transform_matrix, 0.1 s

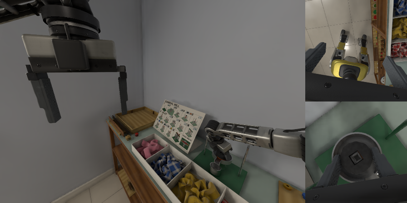R 455 -541 940, -2 -50 -87, -100 2 1, 57. L 340 32 1316, 0 0 -100, 0 -100 0, 110. Base. Camera 129 -28 1393, 91 -28 -30, -29 -96 0
right matrix: -0.018 -1.000 -0.016 0.455 -0.866 0.024 -0.499 -0.541 0.499 0.005 -0.866 0.940; gripper: 0.057
left matrix: 1.000 0.000 0.000 0.340 0.000 -1.000 0.000 0.032 0.000 0.000 -1.000 1.316; gripper: 0.110
base: 0.000 0.000 0.000

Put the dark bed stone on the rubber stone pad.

right matrix: -0.018 -1.000 -0.017 0.455 -0.866 0.024 -0.500 -0.541 0.500 0.006 -0.866 0.936; gripper: 0.047
